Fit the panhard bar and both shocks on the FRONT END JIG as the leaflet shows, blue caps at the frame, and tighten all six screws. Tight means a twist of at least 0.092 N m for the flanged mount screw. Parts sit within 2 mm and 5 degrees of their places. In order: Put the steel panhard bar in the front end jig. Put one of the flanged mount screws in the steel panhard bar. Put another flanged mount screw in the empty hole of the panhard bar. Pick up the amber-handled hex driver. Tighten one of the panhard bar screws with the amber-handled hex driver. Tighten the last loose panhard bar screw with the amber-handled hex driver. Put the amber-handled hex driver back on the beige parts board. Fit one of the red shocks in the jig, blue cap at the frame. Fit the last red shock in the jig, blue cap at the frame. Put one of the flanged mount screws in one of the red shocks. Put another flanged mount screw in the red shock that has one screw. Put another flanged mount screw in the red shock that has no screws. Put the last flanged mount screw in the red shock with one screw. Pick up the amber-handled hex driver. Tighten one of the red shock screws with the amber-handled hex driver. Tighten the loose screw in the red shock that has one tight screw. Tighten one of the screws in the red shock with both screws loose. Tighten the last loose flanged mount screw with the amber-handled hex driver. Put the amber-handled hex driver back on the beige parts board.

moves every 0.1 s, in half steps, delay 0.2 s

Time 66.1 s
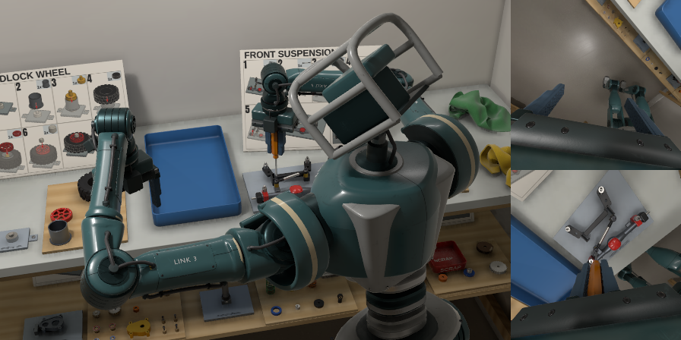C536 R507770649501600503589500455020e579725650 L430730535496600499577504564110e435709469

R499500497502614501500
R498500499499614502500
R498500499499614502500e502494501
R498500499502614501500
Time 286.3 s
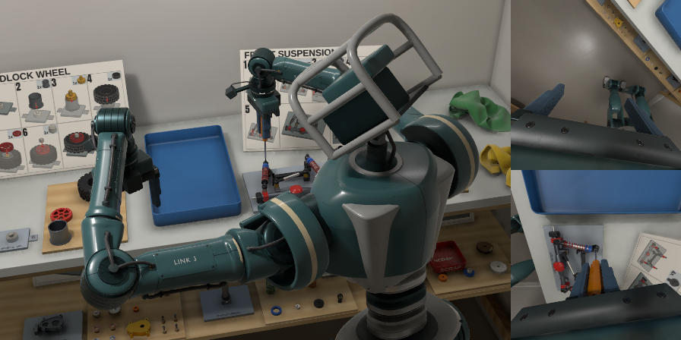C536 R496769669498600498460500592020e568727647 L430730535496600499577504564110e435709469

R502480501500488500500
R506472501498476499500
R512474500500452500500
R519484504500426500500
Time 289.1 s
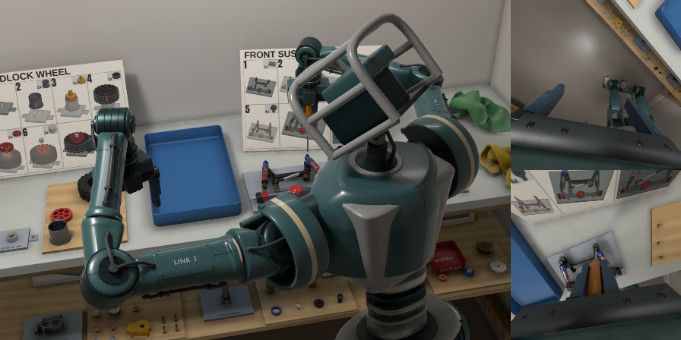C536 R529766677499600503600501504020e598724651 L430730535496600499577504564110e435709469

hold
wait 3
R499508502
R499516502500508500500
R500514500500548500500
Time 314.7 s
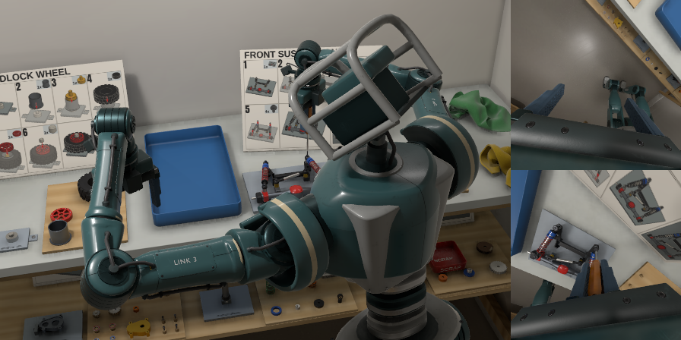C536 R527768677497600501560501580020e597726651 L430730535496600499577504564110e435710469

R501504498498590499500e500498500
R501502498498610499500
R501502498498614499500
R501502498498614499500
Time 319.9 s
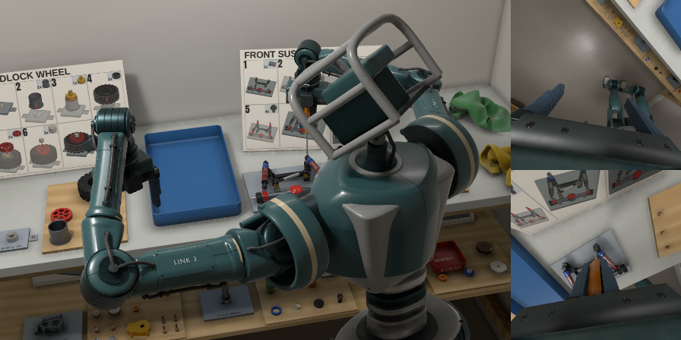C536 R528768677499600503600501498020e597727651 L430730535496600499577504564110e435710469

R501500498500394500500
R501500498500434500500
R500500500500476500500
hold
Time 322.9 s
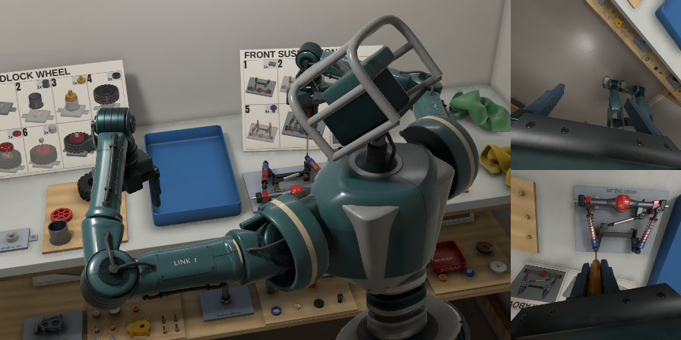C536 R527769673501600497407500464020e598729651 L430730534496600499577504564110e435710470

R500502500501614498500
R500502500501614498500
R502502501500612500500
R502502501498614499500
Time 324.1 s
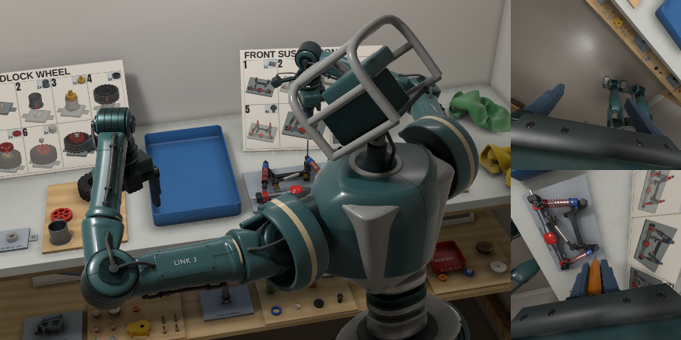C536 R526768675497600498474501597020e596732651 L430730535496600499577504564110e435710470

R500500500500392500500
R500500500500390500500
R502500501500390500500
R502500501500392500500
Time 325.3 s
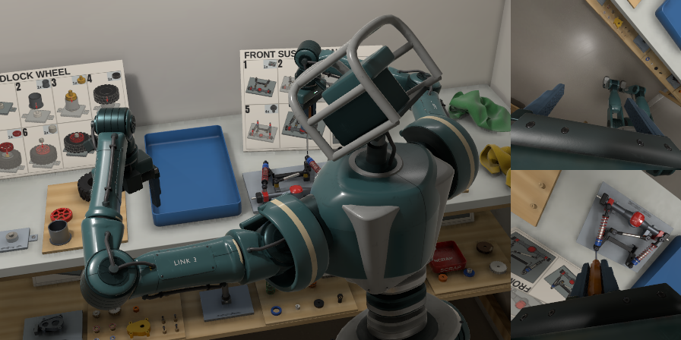C536 R528768673503600499440501420020e597729651 L430730535496600499577504564110e435710470

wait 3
R501500498499500502500
R499502497
R499508497
R498512499502506501500
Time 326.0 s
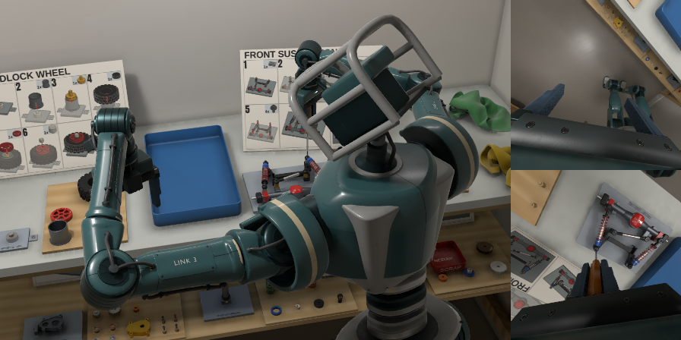C536 R529768673503600499440501420020e597729651 L430730535496600499577504564110e435710470

R500508500500546500500
R498504499500588500500
R498504499500608500500
R498504499499610502500
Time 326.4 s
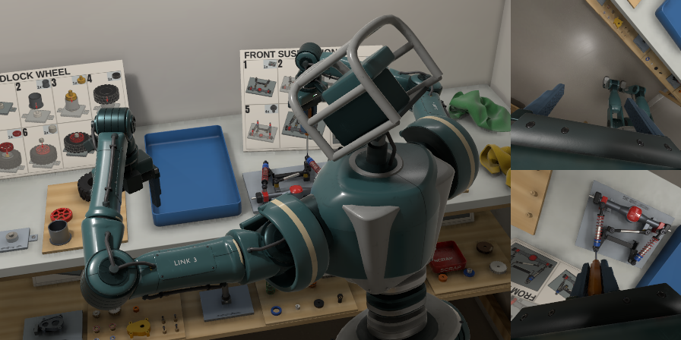C536 R528769673502600498423501436020e597730651 L430730535496600499577504564110e435710470

R498504499499610502500
R498504499499612502500
R498504499497612501500e500500500
R500504500497612501500
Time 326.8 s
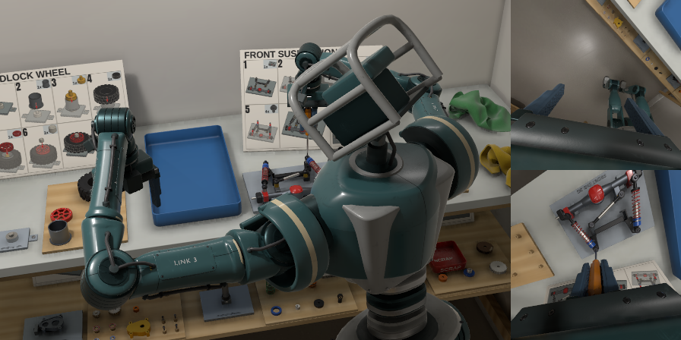C536 R526769673500600498401501514020e597731651 L430730535496600499577504564110e435710470

R500504500497612501500
R498504499497606501500
R500504500498568499500
hold
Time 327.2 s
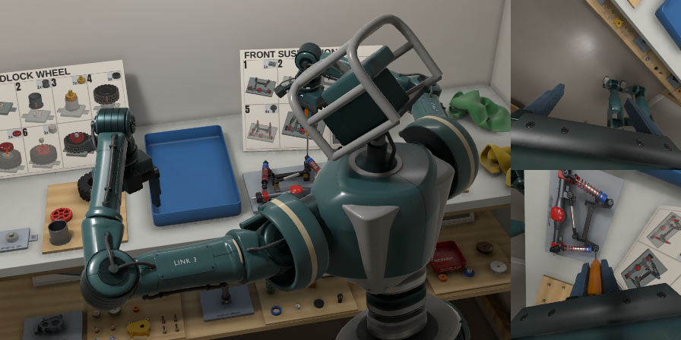C536 R525769675498600498443500582020e597731651 L430730534496600499577504564110e435710469

hold
R503504499500504500500
hold
hold
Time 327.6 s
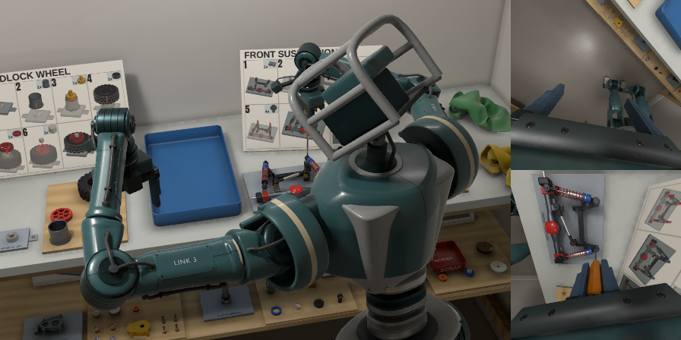C536 R525769675497600498459501591020e596731651 L430730534496600499577504564110e435710469

hold
R503504499498486499500
R503502499498470499500
R501492498498476499500
R501482498499488497500
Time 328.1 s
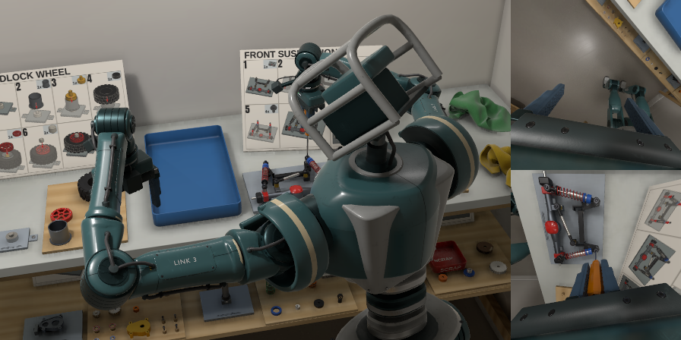C536 R525769675497600498458500591020e597732651 L430730535496600499577504564110e435710470

R503476495501478498500
R502480492500456500500e506478501
R504486489500430500500e511472502
R505488487500412500500
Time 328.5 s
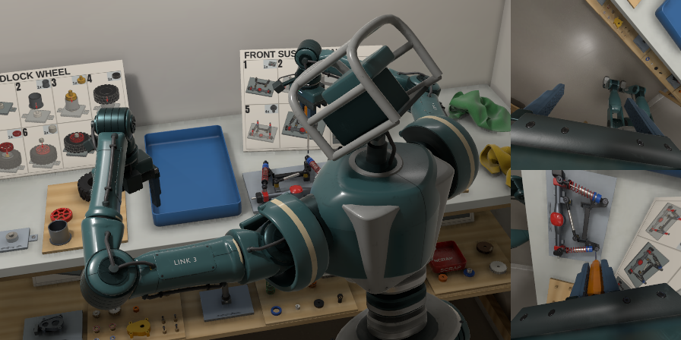C536 R526767674498600498441501581020e597730651 L430730535496600499577504564110e435710470

R508492484500400500500
R507494481500394500500
R508496484500392500500
R508496484500390500500
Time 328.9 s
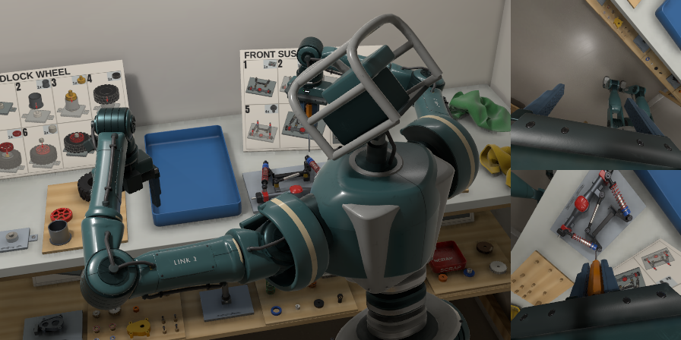C536 R527764670500600497405501531020e599726651 L430730535496600499577504564110e435710469

R508496484500390500500
R507496481500392500500
R507496481500392500500
R509498482500390500500
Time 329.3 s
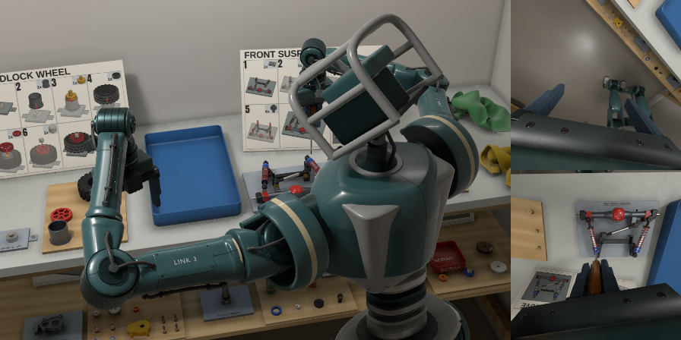C536 R530763666502600498413501451020e601726651 L430730535496600499577504564110e435710469

R508500484500390500500
R506500483500392500500
R509500482500392500500
R509500482500390500500
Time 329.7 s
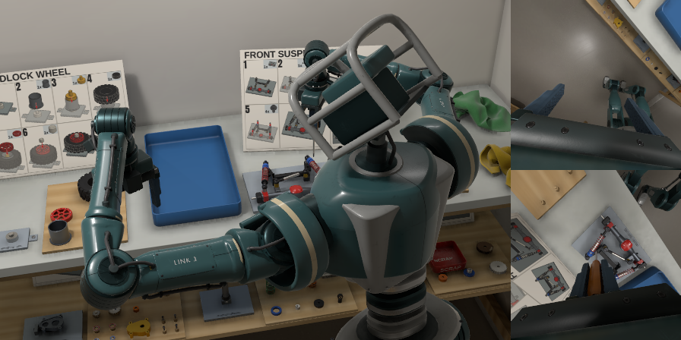C536 R533763662503600501477501403020e604726651 L430730535496600499577504564110e435710469

R509500482498390499500
R509500482498390499500
R509500482500392500500e513494498
R508500484500392500500
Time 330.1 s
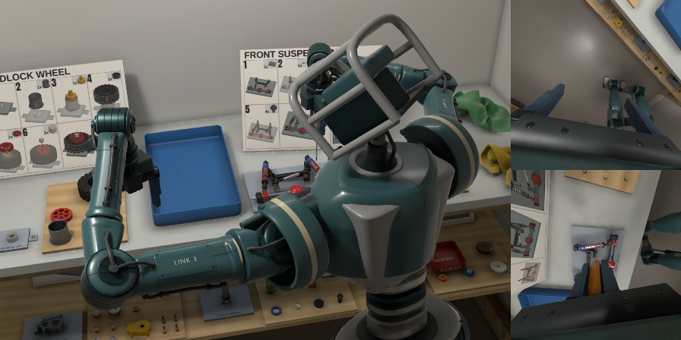C536 R536763660502600502557501418020e606726650 L430730535496600499577504564110e435710469

R506498483500392500500
R506502483500390500500
R506504483500390500500
R506504483500392500500
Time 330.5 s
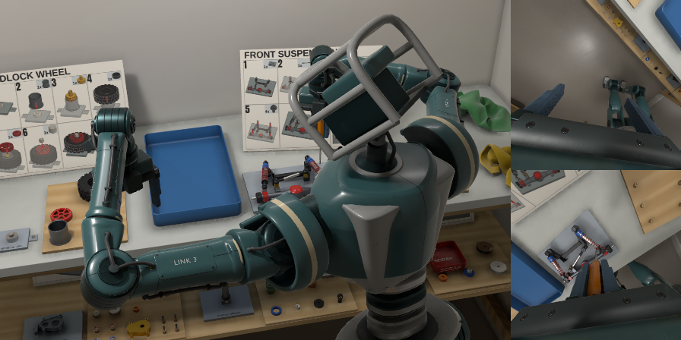C536 R537763657499600503599501485020e608726650 L430730535496600499577504564110e435710469

R508504484500400500500
R507504485500410500500
R504506489500426500500
R503510490500444500500
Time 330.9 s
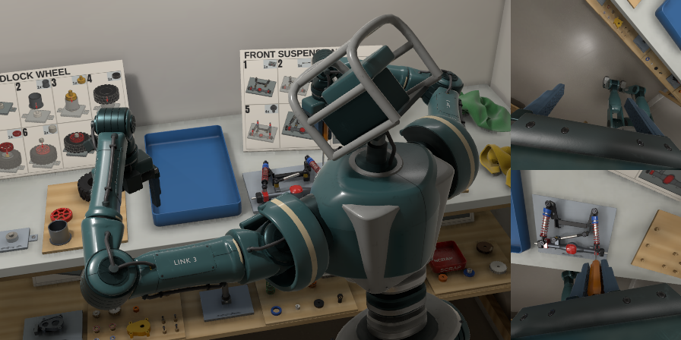C536 R537764654497600502579501561020e610727650 L430730535496600499577504564110e435710470

R501514494500468500500
R501516498
R500510500
R500504500500500500500
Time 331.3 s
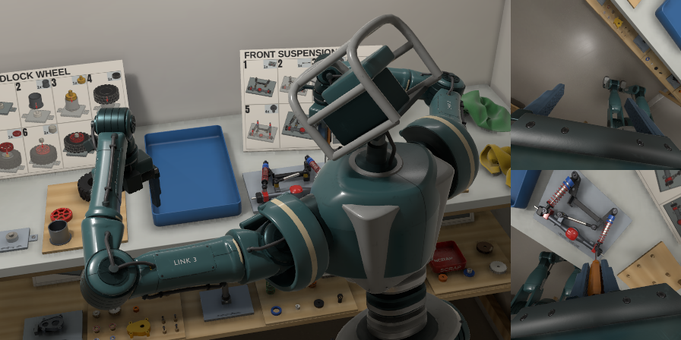C536 R537766651497600500547501588020e611728649 L430730535496600499577504564110e435710470

hold
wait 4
R501502503
R501504503
R501508503
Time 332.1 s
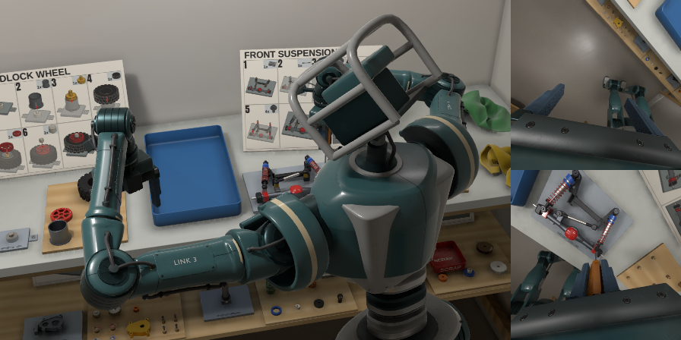C536 R537767651497600500546501589020e611729649 L430730535496600499577504564110e435710469

R499510502500508500500e500496500
R501508503500546500500
R501504503500588500500
R501504503500608500500
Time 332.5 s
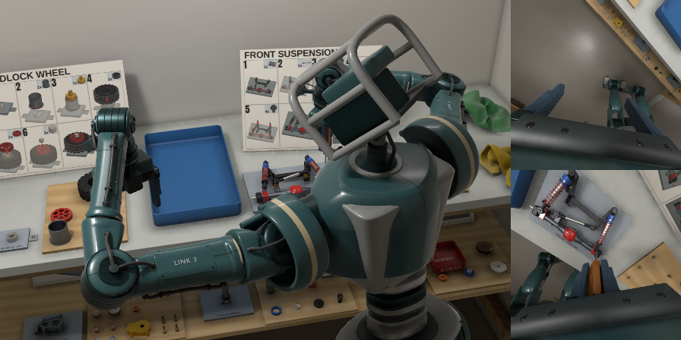C536 R537769652497600501552501585020e611728649 L430730535496600499577504564110e435710470

R502504501500612500500
R502504501502612501500
R502504501502610501500
R502504501499612502500
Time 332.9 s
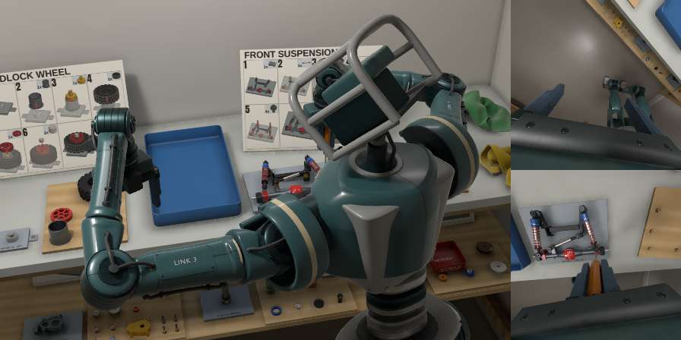C536 R539769653499600503597501523020e612729649 L430730534496600499577504564110e435710470

R502504501499612502500e505496499
R503504499500612500500
R503504499500612500500
R501504498500612500500
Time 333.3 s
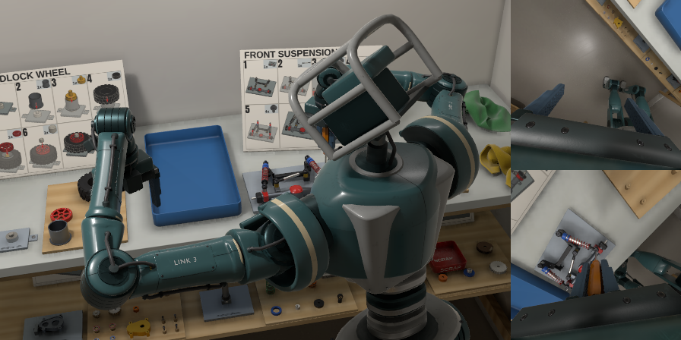C536 R541769651501600502582501443020e612729649 L430730535496600499577504564110e435710470

R501504498500612500500
R500504500500612500500
R500504500500612500500
R498502499500612500500
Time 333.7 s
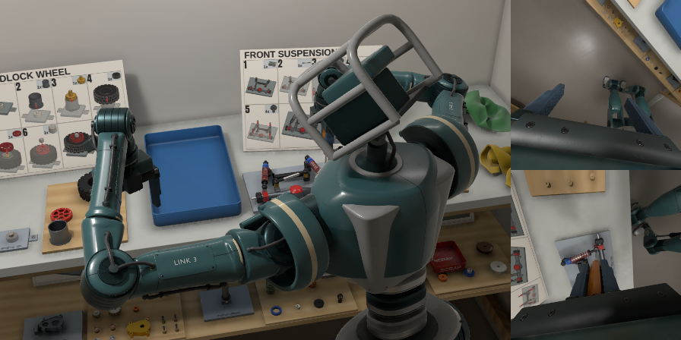C536 R541769649502600501512501401020e613729649 L430730534496600499577504564110e435710469

R498502499501612498500e502494501
R498502499501612498500
R498502499500612500500
R498502499500610500500
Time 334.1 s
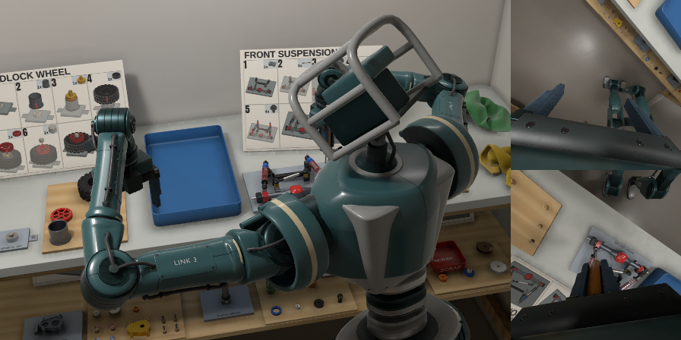C536 R540769648503600498434500425020e613729649 L430730534496600499577504564110e435710470

R498502499500610500500
R497504501501610498500
R497504501501610498500
R499502502500610500500
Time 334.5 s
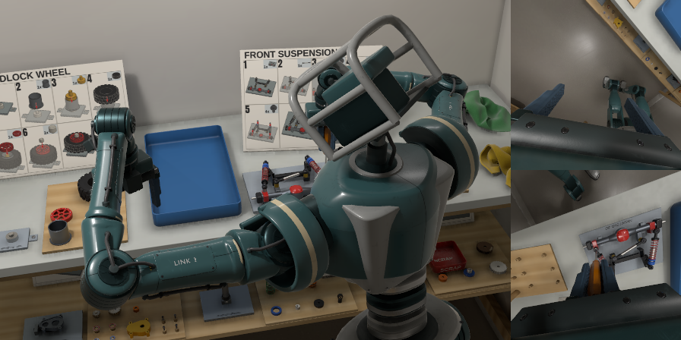C536 R538769648500600497400500499020e613729649 L430730535496600499577504564110e435710470

R499502502500610500500
R497502501500612500500
R497502501500604500500
R500496500500564500500e500494500
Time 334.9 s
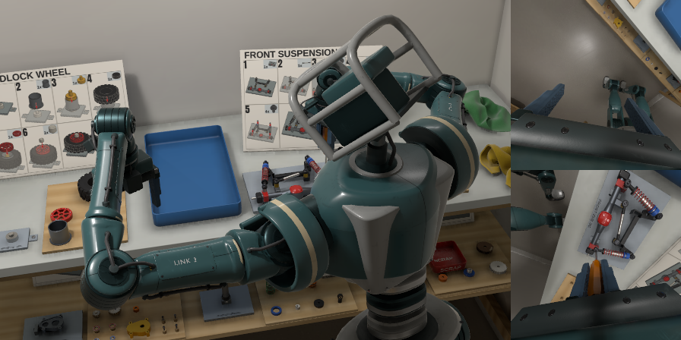C536 R536769649498600497432501574020e612730649 L430730535496600499577504564110e435710470

R500490500500514500500
R501490498500456500500
R501494498500410500500
R503498499500390500500
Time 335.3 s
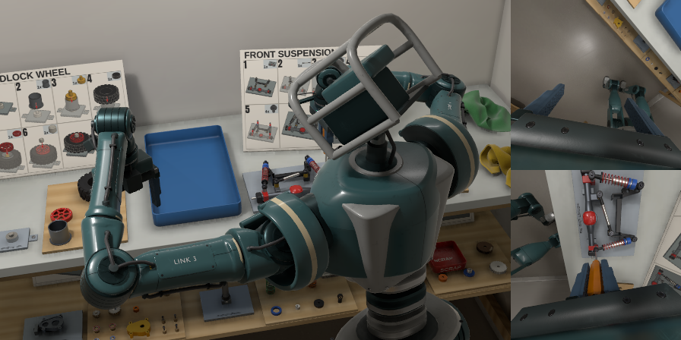C536 R536768650497600498460501592020e612729649 L430730535496600499577504564110e435709469

R502500501500388500500
R503500499500386500500
R503500499502384501500
R502500501502384501500e503496499
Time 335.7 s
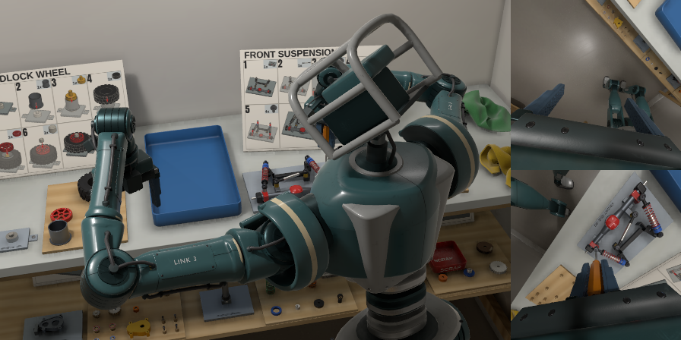C536 R537767648499600497410501543020e612729649 L430730535496600499577504564110e435710469

R502500501500386500500
R502500501500388500500
R502500504500386500500
R501500503502386501500
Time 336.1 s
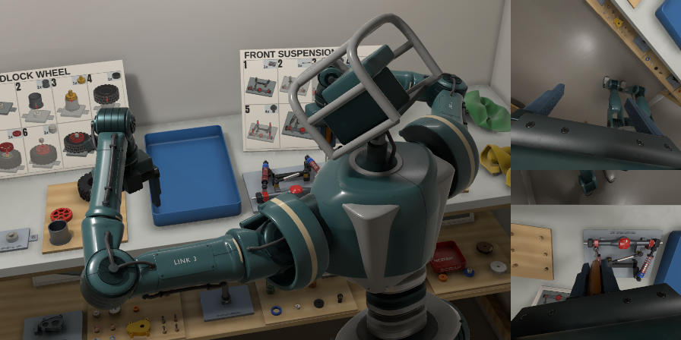C536 R539767648502600498409500459020e612729649 L430730535496600499577504564110e435709469

R499500502502386501500
R499500502500386500500e497494501
R499500502500386500500
R499500502500386500500
